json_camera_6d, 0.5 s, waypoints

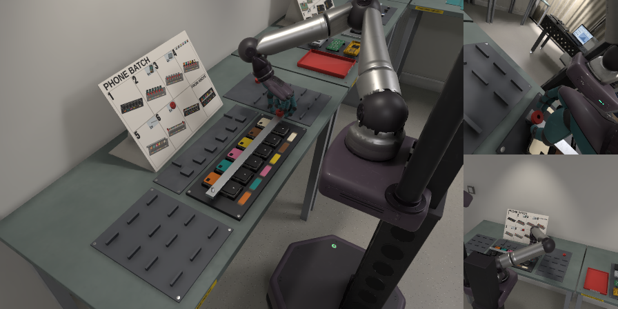R 166 -151 1203, -1 75 66, 93 25 -27, 37, tips 15 21 124, 23 73 125, 6 73 125, -10 40 66, -21 39 60. Camera 737, 0 -75 -67
{"arm": {"position": [0.166, -0.151, 1.203], "rotation": [0.366, -0.614, 0.700, 0.931, 0.248, -0.269], "gripper": 0.037, "thumb": [0.015, 0.021, 0.124], "index": [0.023, 0.073, 0.125], "middle": [0.006, 0.073, 0.125], "ring": [-0.010, 0.040, 0.066], "little": [-0.021, 0.039, 0.060]}}

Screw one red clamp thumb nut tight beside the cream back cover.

{"arm": {"position": [0.166, -0.151, 1.203], "rotation": [0.365, -0.613, 0.700, 0.931, 0.247, -0.269], "gripper": 0.024, "thumb": [0.015, 0.027, 0.124], "index": [0.023, 0.065, 0.125], "middle": [0.006, 0.067, 0.125], "ring": [-0.010, 0.040, 0.066], "little": [-0.021, 0.039, 0.060]}}
